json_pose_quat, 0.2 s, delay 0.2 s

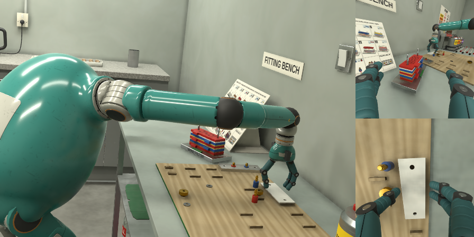R 524 -568 43, 1 0 -100, 82 -57 0, 59, tips 0 -39 146, 12 38 147, -12 38 147. L 621 19 129, 18 -98 -9, -98 -18 0, 126, tips 0 75 145, 12 -74 147, -12 -74 147. Base. Camera -782 -1230 583, 73 64 -24, 67 -73 11
{"right": {"position": [0.524, -0.568, 0.043], "rotation": [0.000, 0.886, 0.463, 0.004], "gripper": 0.059, "thumb": [0.000, -0.039, 0.146], "index": [0.012, 0.038, 0.147], "middle": [-0.012, 0.038, 0.147]}, "left": {"position": [0.621, 0.019, 0.129], "rotation": [0.433, 0.564, -0.474, 0.519], "gripper": 0.126, "thumb": [0.000, 0.075, 0.145], "index": [0.012, -0.074, 0.147], "middle": [-0.012, -0.074, 0.147]}, "base": [0.000, 0.000, 0.000]}

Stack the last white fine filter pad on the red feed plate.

{"right": {"position": [0.524, -0.568, 0.032], "thumb": [0.000, -0.038, 0.146]}}
